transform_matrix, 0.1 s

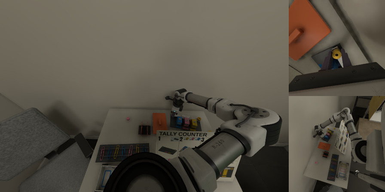R 705 -225 39, 0 0 -100, 90 -43 0, 26. Base. Camera 251 2 695, 71 2 -71, 2 -100 0
matrix: 0.431 0.902 -0.003 0.705 0.902 -0.431 0.003 -0.225 0.001 -0.004 -1.000 0.039; gripper: 0.026
base: 0.000 0.000 0.000

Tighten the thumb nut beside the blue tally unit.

matrix: 0.425 0.905 -0.003 0.706 0.905 -0.425 0.003 -0.224 0.002 -0.004 -1.000 0.039; gripper: 0.041
